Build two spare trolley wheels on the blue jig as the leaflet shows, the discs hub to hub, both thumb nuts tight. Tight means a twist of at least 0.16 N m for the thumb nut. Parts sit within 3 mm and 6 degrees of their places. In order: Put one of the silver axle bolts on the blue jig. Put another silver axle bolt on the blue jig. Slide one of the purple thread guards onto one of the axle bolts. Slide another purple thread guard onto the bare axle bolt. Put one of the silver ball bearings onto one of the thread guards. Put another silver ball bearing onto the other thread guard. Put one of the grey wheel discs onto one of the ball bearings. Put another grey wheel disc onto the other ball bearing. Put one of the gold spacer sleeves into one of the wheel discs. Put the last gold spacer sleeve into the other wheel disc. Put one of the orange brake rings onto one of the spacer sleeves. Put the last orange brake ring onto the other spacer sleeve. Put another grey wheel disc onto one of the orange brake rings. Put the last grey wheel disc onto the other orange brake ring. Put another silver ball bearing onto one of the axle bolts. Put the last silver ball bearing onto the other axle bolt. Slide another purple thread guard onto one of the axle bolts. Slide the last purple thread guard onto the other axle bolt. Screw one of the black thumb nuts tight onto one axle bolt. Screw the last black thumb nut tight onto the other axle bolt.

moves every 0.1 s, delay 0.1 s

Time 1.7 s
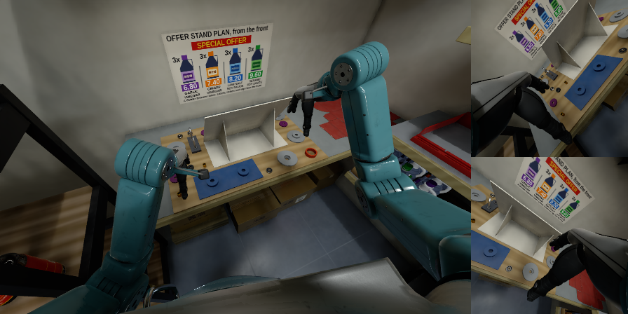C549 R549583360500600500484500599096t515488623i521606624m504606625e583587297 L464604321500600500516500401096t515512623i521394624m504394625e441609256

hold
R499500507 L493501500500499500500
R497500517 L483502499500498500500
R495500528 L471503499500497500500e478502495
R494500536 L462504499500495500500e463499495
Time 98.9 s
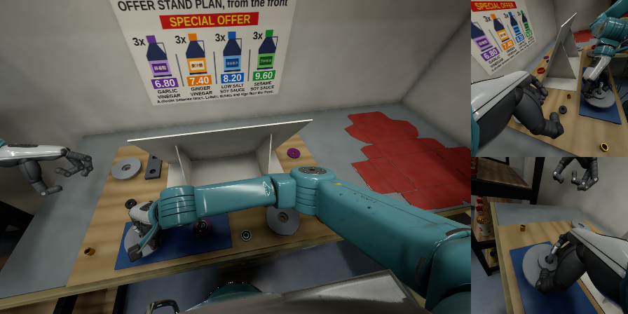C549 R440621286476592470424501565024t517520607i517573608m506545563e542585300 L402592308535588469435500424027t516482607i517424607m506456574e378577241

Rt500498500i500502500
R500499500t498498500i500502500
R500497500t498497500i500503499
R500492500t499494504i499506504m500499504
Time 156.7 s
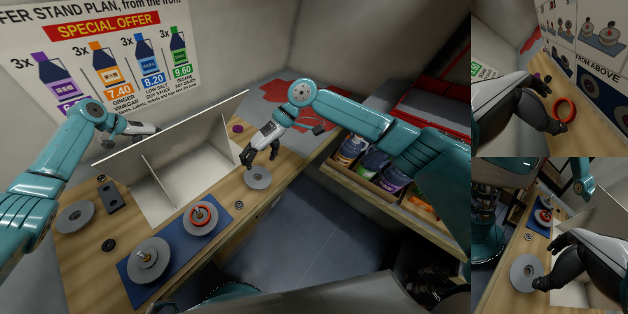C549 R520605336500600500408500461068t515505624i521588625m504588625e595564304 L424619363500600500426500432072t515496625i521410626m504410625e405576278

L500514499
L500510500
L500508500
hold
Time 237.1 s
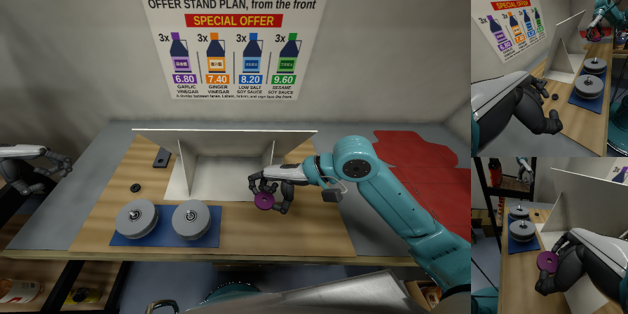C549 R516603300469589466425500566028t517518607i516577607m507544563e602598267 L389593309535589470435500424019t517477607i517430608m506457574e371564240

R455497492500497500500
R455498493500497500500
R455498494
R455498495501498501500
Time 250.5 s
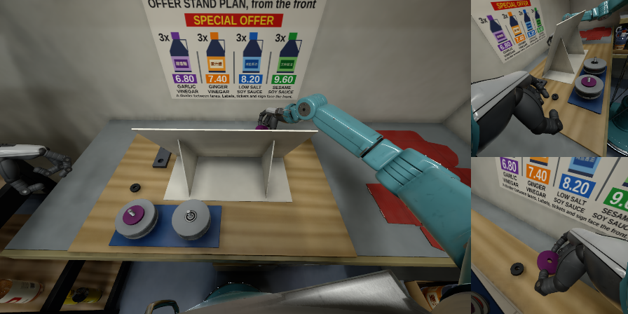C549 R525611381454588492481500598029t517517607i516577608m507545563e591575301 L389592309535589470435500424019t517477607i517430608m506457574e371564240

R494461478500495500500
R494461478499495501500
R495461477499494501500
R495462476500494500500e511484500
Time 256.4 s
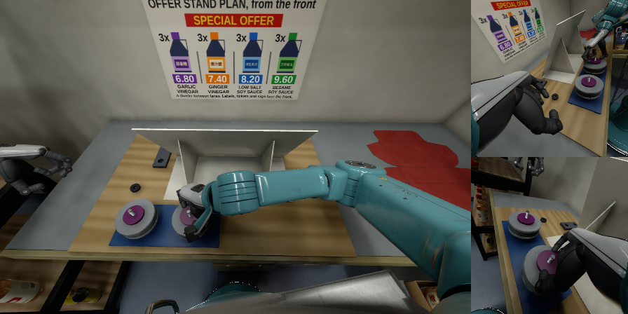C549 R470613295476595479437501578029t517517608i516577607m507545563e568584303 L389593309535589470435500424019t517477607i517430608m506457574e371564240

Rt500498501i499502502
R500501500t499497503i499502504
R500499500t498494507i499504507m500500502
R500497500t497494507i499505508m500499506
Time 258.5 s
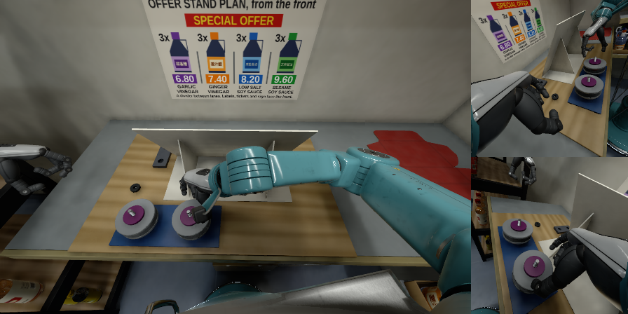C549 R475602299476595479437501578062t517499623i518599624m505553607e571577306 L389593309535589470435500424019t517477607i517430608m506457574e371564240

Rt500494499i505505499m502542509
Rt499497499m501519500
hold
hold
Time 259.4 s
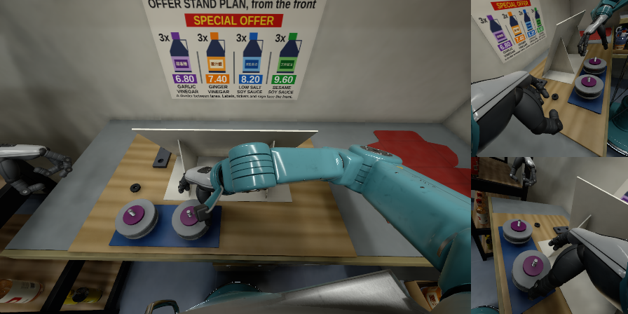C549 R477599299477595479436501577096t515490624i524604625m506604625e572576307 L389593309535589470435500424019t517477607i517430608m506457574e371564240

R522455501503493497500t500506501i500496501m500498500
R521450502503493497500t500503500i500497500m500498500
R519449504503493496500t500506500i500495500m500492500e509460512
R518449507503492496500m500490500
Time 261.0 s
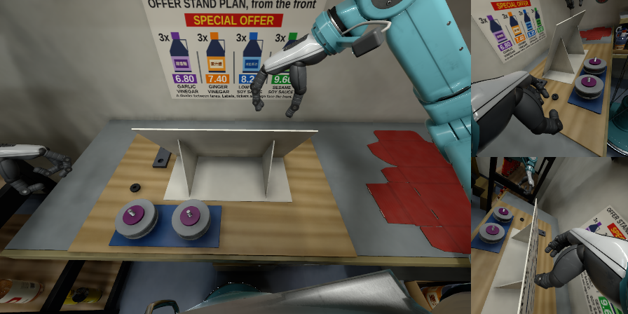C549 R524556335497600494410500544051t515513624i524579626m506580625e599548305 L389593309535589470435500424019t517477607i517430608m506457574e371564240

R539523529505493498500t500501500i500499500m500499500
R538525529503495498500t500504500i500497500m500497500
R537527529502497499500t500499500i500501500m501500500
R535531528i500501500
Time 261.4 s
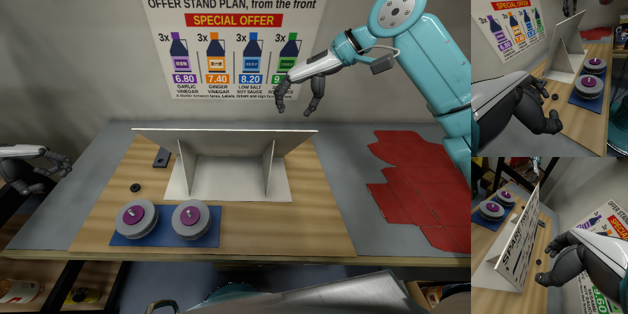C549 R540565347499600499407500536046t515516624i524577626m506578625e607553299 L389592309535589470435500424019t517477607i517430608m506457574e371564240

R532532526t500499500i500501500m500501500
R527529522
R520523517
R510513509
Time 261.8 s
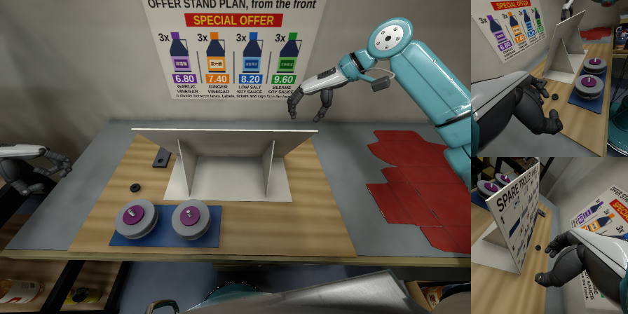C549 R553578358499600500406499535048t515515624i524578626m506578625e609557296 L389592309535589470435500424019t517477607i517430608m506457574e371564240

R503504503
hold
hold
hold
B499499508
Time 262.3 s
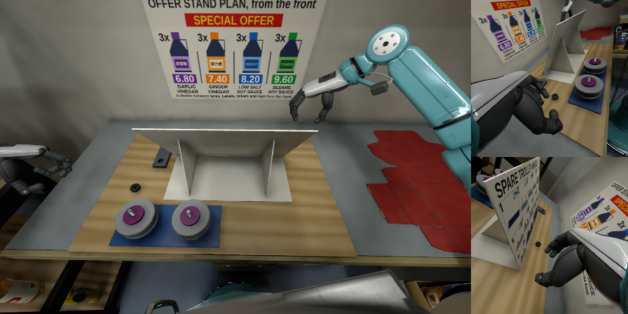C549 R555580359500600500406500535048t515515624i524578626m506578625e609558295 L389593309535589470435500424019t517477607i517430608m506457574e371564240

B498496522
B497492538
B496490551
B495488561
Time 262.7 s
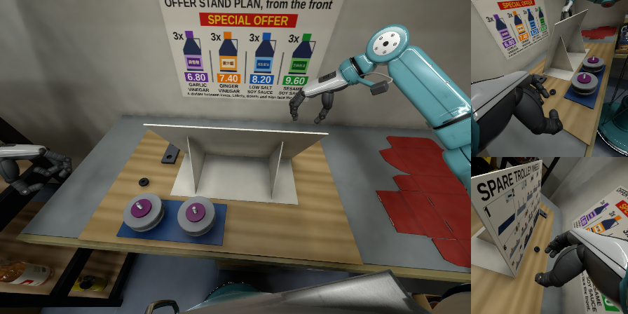C549 R555580359500600500406500535048t515515624i524578626m506578625e610558293 L389593309535589470435500424019t517477607i517430608m506457574e371564243

B494487567
B494486570
B494486568
B495488561
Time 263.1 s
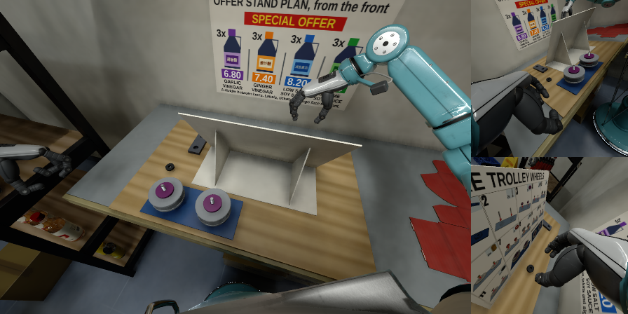C549 R555580359500600500406500535048t515515624i524578626m506578625e611558293 L389592309535589470435500424019t517477607i517430608m506457574e371564244

B496490551
B497492539
B498495525
hold
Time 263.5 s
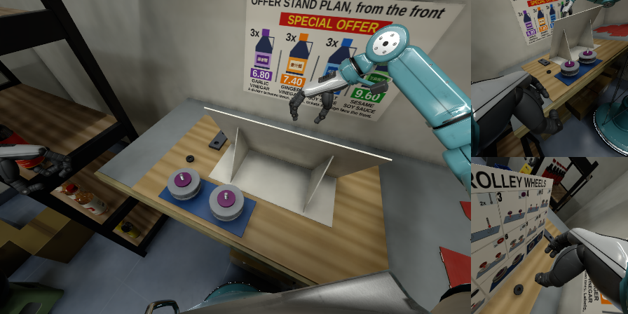C549 R555580359500600500406500535048t515515624i524578626m506578625e610558295 L389593309535589470435500424019t517477607i517430608m506457574e371564241

hold
R500502501 B500500500
R505509504500501500500
R510517507500503500500
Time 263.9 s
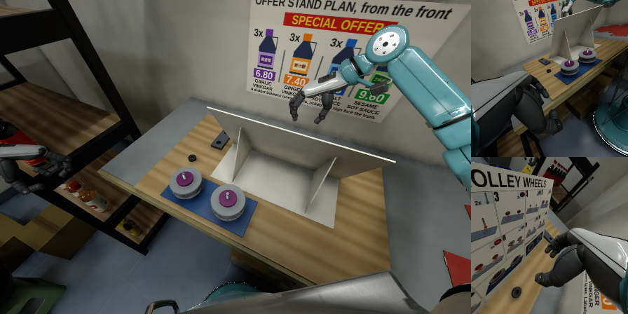C549 R555581359500600500406500535048t515515624i524578626m506578625e610558295 L389593309535589470435500424019t517477607i517430608m506457574e371564240

R513527509500505500500
R514535510500506500500
R513539509500506500500
R511541508500506499500
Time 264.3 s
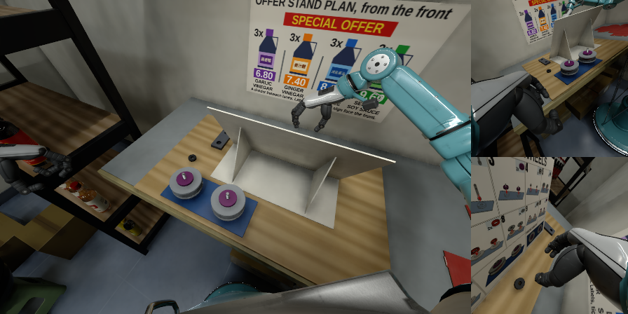C549 R561593363500600500409500542048t515515624i524578626m506578625e610561293 L389593309535589470435500424019t517477607i517430608m506457574e371564240

R509541507500506499500
R507540505500506500500
R505532504500504500500
R503522502501503500500
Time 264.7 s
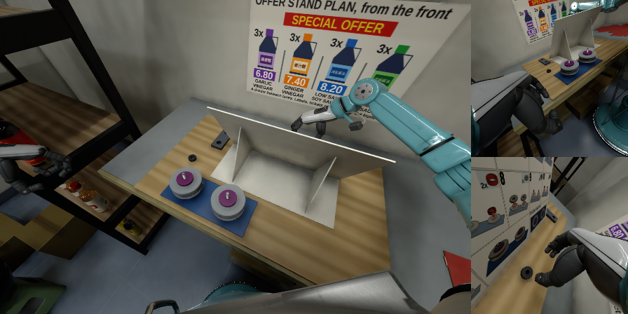C549 R564610366500600499413500549048t515515624i524578626m506578625e610567291 L389593309535589470435500424019t517477607i517430608m506457574e371564240

R502511501
R501504500
hold
hold
hold
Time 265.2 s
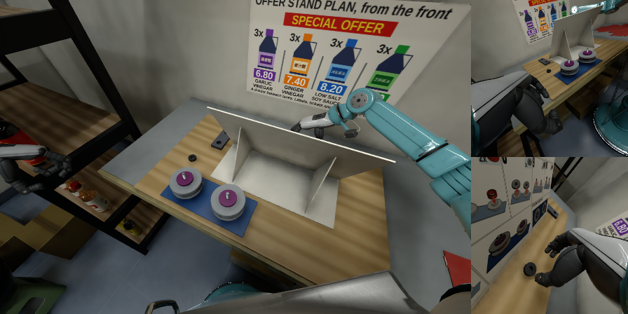C549 R565614366500600500414500551048t515515624i524578626m506578625e610570290 L389593309535589470435500424019t517477607i517430608m506457574e371564240

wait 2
R500507497
R501514494
R501519494499500500500
R501520496
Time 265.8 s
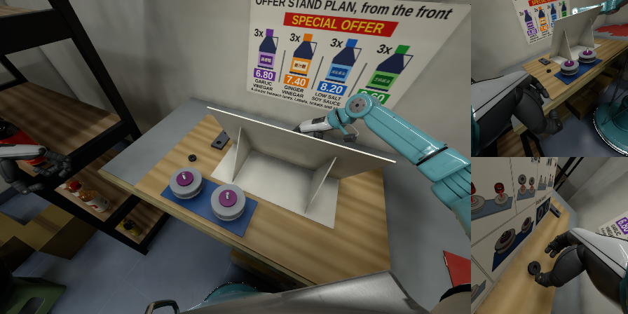C549 R565618365500600500414500551048t515515624i524578626m506578625e610571288 L389593309535589470435500424019t517477607i517430608m506457574e371564240

R500519498
R500514499
R500510499
R500508500
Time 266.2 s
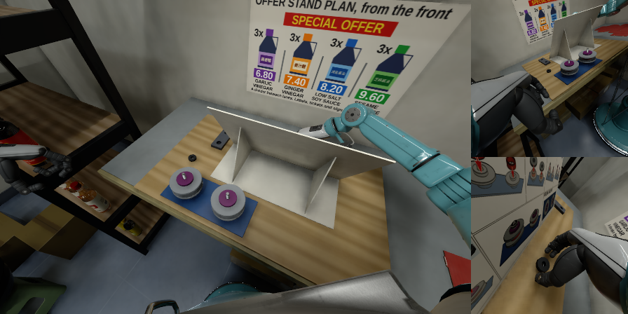C549 R565625364500600499414500551048t515515624i524578626m506578625e610573287 L389593309535589470435500424019t517477607i517430608m506457574e371564240

hold
hold
hold
Rt500505500i500495500m500495500
hold
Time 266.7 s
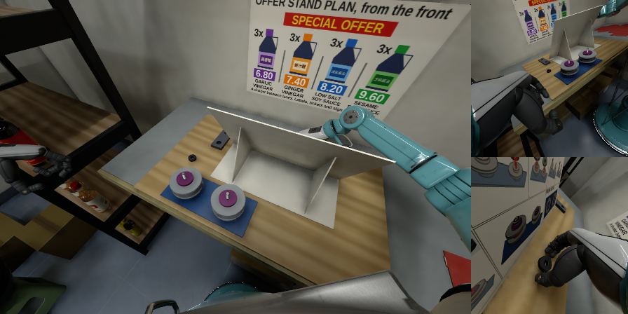C549 R565627364500600499414500551048t515515624i524578626m506578625e609574287 L389593309535589470435500424019t517477607i517430608m506457574e371564240

Rt500505500i500495500m500495500
Rt500504500i500494500m500495500
Rt500504500i500495500m500495500
Rt500504500i500494500m500495500
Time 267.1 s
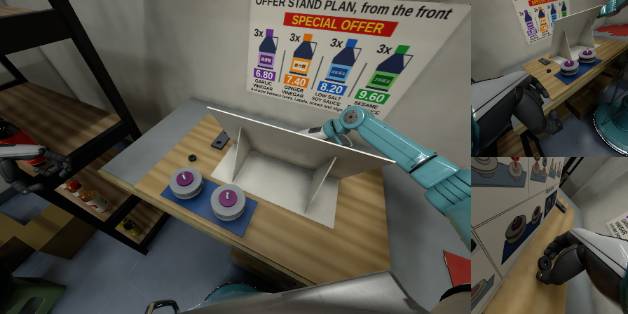C549 R565627364500600499414500551035t515521624i524571626m506572625e609574287 L389593309535589470435500424019t517477607i517430608m506457574e371564240

Rt500504500i500494500m500495500
Rt500504500i500494500m500495500
Rt500499500i500499500m500495500
Rt500499500m500495500
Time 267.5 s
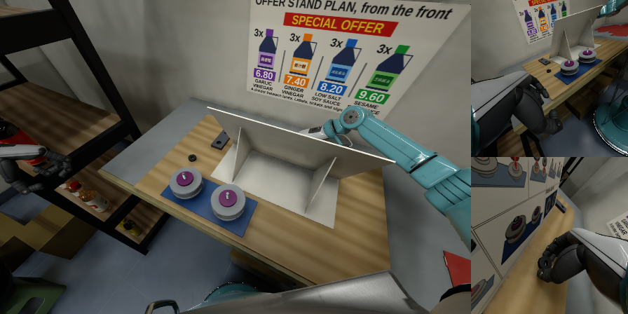C549 R565627364500600499414500551027t515524625i524566626m506566625e609574287 L389593309535589470435500424019t517477607i517430608m506457574e371564240

Rt500505499i499496499m500499499
Rt501511498i499494499m500498499
Rm500499499
Rt501511498m500497499
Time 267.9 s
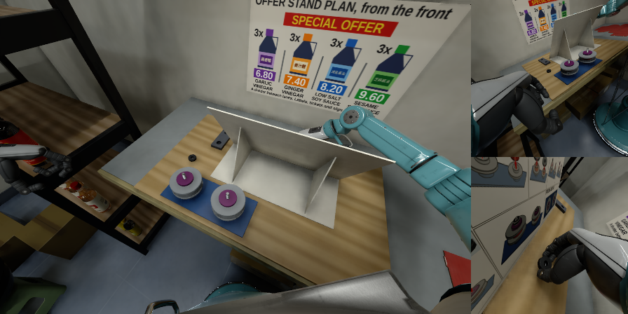C549 R565627364500600499414500551026t515524624i524565626m506565625e609574287 L389592309535589470435500424019t517477607i517430608m506457574e371564240

Ri499494498
R500498500m500496498
R500495500t501511498i499493498
R500491500
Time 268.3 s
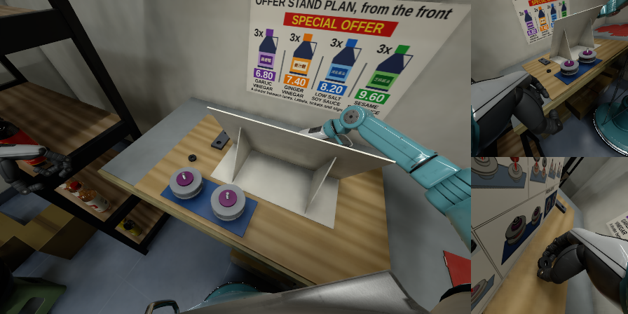C549 R565626364500600499414500551025t515525624i524565626m506564625e609574287 L389593309535589470435500424019t517477607i517430608m506457574e371564240

R500489500
R500487500t501512497e504492501
R500486500
R500489500
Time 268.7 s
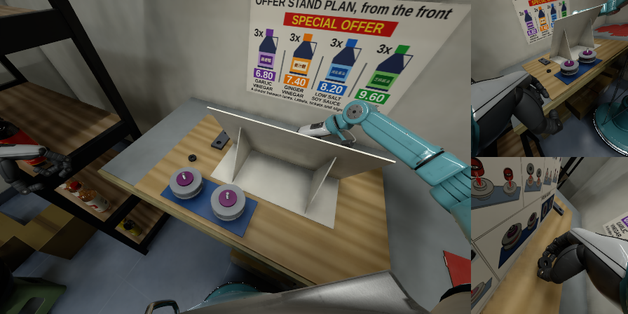C549 R565621364500600500414500551025t515525624i524565626m506564625e610572287 L389593309535589470435500424019t517477607i517430608m506457574e371564240

hold
Ri499492498
Rt501512497m500495499
R500500500t501513497
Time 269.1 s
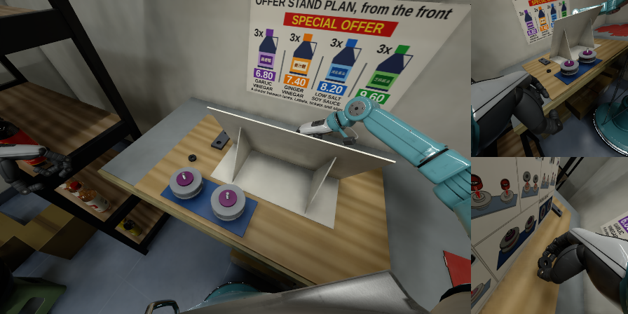C549 R565619364500600499414500551025t515525624i524565626m506565625e611571288 L389593309535589470435500424019t517477607i517430608m506457574e371564240

R497495498m500495498 L503499505502500501500
R493487495500501500500 L509497514504500504500
R488477492 L515498523506500508500
R484469489500502500500 L520500531508500510500
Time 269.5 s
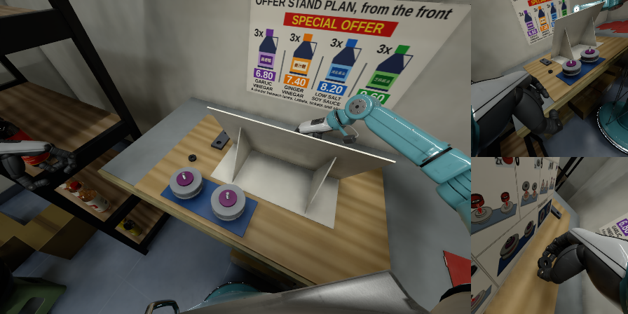C549 R563616363500600500414500552024t515525624i524565626m506564625e612570287 L391592313532591473435500424019t517477607i517430608m506457574e372564241

R481465487500503500500 L522502536510500511500
R480464487500503500500 L523505537511500512500
R479464486 L523508536511500512500
R479464487500502501500 L523509536511499512500
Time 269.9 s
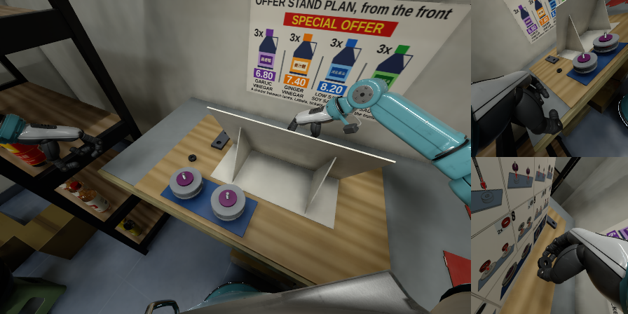C549 R555601357500600500416500555024t515525624i524565626m506564625e614566287 L400594328516598486434500425019t517477607i517430608m506457574e375567249

R478465487500503501500 L521509533510499511500
R478465488499503500500 L517508527508500509500
R478465488499502500500 L512506518505500506500
R477465488500502500500 L505503508503500503500
